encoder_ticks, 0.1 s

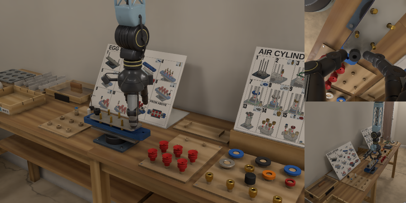R joints 9 71 0 106 -1 3 -38, 603 -89 899, -1 0 -100, 87 50 -1, 32, tips 0 -29 175, 30 124 157, 0 27 178, -30 125 157. Torso joints 873. Base. Camera -279 -722 1381, 79 50 -36, 53 -85 -1
2149,2856,2045,3257,2038,2082,1617,32,0,-29,175,30,124,157,0,27,178,-30,125,157,873,0,0,2048

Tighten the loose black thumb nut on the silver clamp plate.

2149,2856,2045,3257,2038,2082,1617,29,0,-27,175,30,124,157,0,25,178,-30,124,158,873,0,0,2048
